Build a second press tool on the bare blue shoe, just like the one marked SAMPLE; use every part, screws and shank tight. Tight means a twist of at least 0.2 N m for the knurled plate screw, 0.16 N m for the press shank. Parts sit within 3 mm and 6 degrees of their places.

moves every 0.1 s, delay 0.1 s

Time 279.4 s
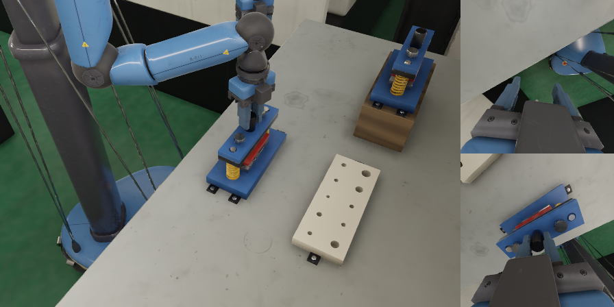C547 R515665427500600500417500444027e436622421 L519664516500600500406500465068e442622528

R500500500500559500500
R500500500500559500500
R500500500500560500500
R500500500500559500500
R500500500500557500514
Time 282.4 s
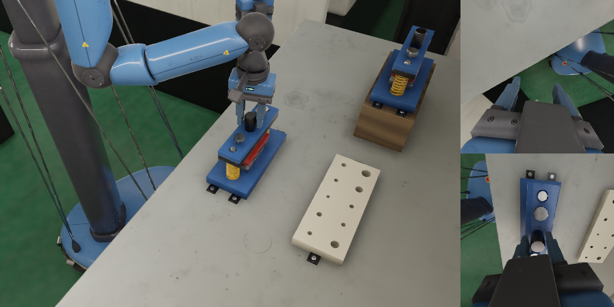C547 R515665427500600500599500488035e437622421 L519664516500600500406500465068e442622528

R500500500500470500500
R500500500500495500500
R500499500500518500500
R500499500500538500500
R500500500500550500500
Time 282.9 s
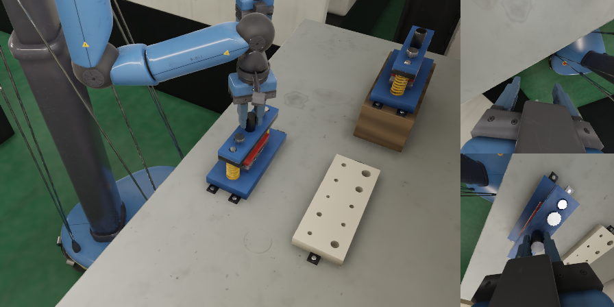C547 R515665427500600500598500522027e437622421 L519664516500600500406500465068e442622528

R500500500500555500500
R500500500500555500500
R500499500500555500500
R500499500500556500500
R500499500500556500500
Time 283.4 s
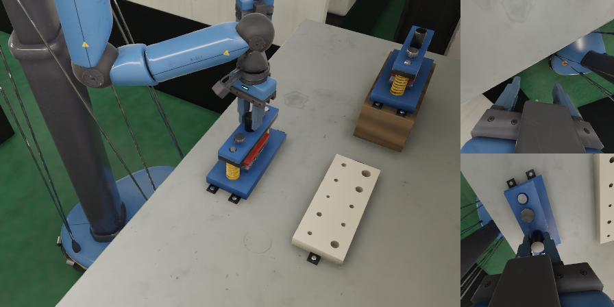C547 R515665426500600500571500430027e436622421 L519664516500600500406500465068e442622528

R500499500500555500500
R500499500500556500500
R500499500500556501500
R500499500500555501500
R500499500500555500500
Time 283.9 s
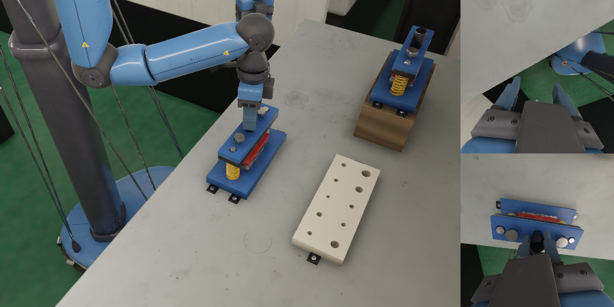C547 R515665426500600500473500404027e437622421 L519664516500600500406500465068e442622528

R500499500500556500500
R500499500500556500500
R500499500500556500500
R500499500500555500500
R500499500500555500500
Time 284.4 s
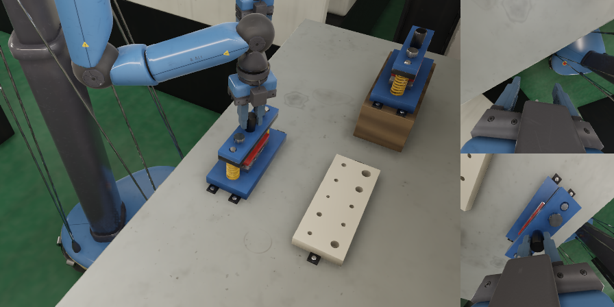C547 R515666426500600500403500476027e437622421 L519664516500600500406500465068e442622528

R500499500500556500500
R500499500500557500500
R500499500500555500500
R500500500500545500500
R500500500500532500500
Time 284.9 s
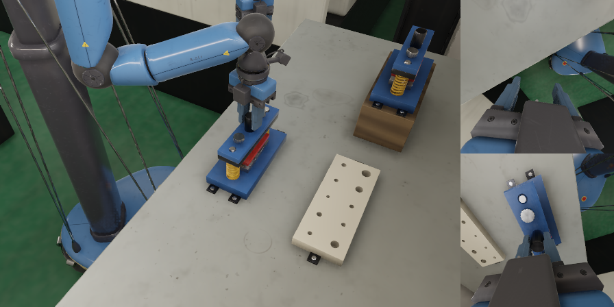C547 R515665426500600500429500571027e437622421 L519664516500600500406500465068e442622528

R500500500500518500500
R500500500500507500500
hold
hold
hold
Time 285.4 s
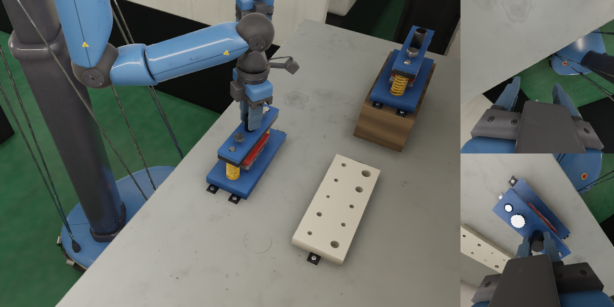C547 R515665427500600500454500589027e436622421 L519664516500600500406500465068e442622528

R500500500500511500500
R500500500500520500500
R500500500500515500500
hold
hold
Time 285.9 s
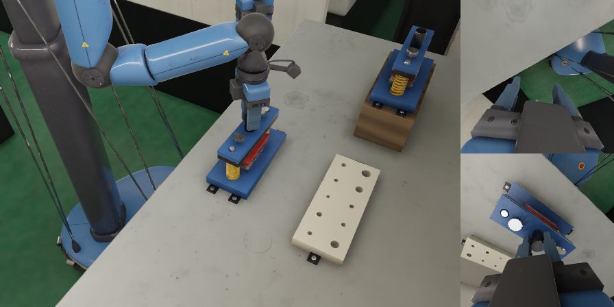C547 R515665427500600500470500596028e436622421 L519664516500600500406500465068e442622528

hold
hold
R500500500500501500514
R500500500500501500510
hold
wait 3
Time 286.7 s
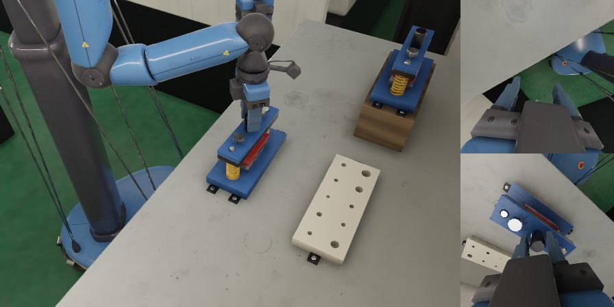C547 R515665427500600500472500596037e436622421 L519664516500600500406500465068e442622528

R500495500
R500487500
R500481500
R500480500
R492484501500497501523
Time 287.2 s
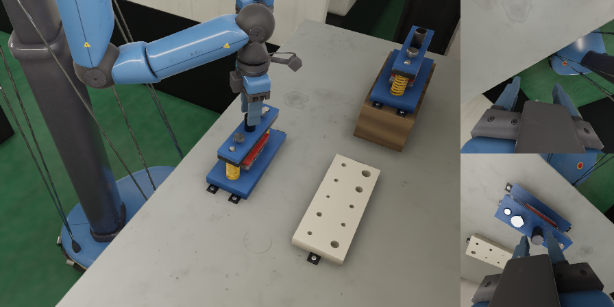C547 R515660427500600500472500596037e437622422 L519664516500600500406500465068e442622528

R479492502500492501500
R468499504500487500500
R461501505500485500500
R459502505500484500500
R459502505500484500500
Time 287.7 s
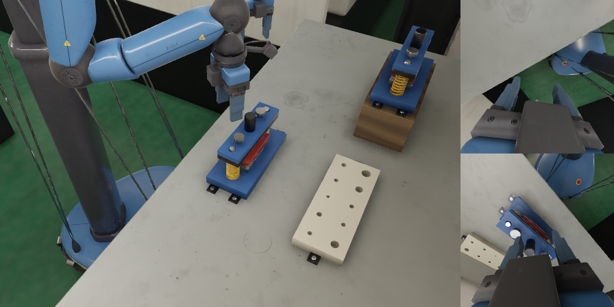C547 R500657428500600500453500588060e426621420 L519664516500600500406500465068e442622528

R464502504500486500500
R470502504500488501500
R478502503500491501500
R486501502501494500500
R493500501501497500500
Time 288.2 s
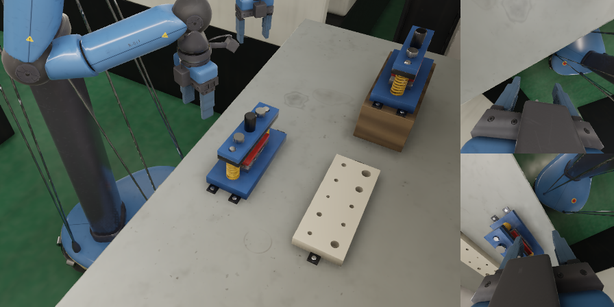C547 R484658430500600500434500575060e408615414 L519664516500600500406500465068e442622528

hold
R499500500
hold
hold
hold
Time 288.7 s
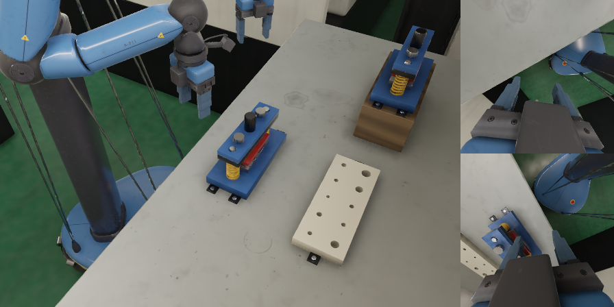C547 R483658431500600500433500574060e406614414 L519664516500600500406500465068e442622528

hold
hold
hold
hold
hold
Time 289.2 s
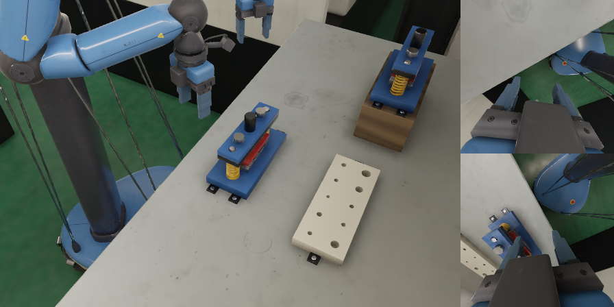C547 R483658431500600500433500574060e406614414 L519664516500600500406500465068e442622528

done
